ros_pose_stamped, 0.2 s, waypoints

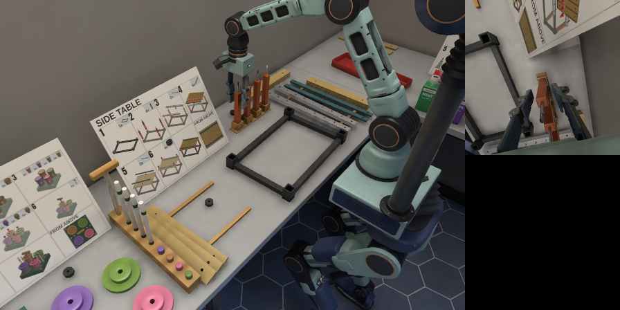R 566 53 135, -1 0 -100, 100 0 -1, 48. Base. Camera -172 908 880, 49 -55 -67, -75 -67 0
pose: {position: {x: 0.5659, y: 0.0529, z: 0.1350}, orientation: {x: -0.706, y: -0.708, z: 0.001, w: 0.003}}
gripper: {position: 0.0479}
base: {forward: 0.0000, left: 0.0000, turn_left: 0.000}

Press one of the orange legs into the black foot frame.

pose: {position: {x: 0.5660, y: 0.0528, z: 0.1316}, orientation: {x: -0.706, y: -0.708, z: 0.001, w: 0.003}}
